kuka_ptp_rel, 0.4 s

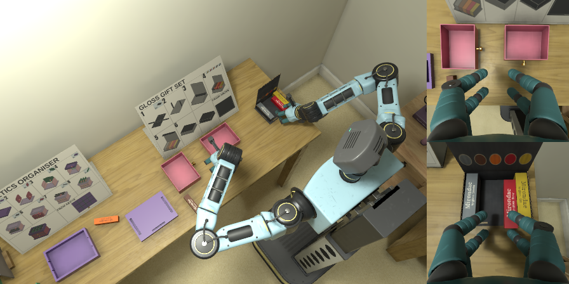R joints 85 53 -110 128 -145 68 -1, 466 -155 35, 57 3 -82, 4 -100 0, 32, tips 19 -24 131, 19 24 131, -19 24 131, -19 -25 131. L joints 84 78 -77 135 -103 85 -32, 418 257 161, 34 0 -94, 0 -100 0, 32, tips 19 24 131, 19 -25 131, -19 -25 131, -19 25 131. Torso joints 630. Base. Camera -11 563 1515, 34 -23 -91, -59 -81 -2

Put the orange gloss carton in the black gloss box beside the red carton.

R: PTP_REL {A1 0.12, A2 -0.89, A3 0.66, A4 -2.43, A5 1.28, A6 -1.07, A7 -1.38}
R: GRIP(32.5)
L: GRIP(32.6)
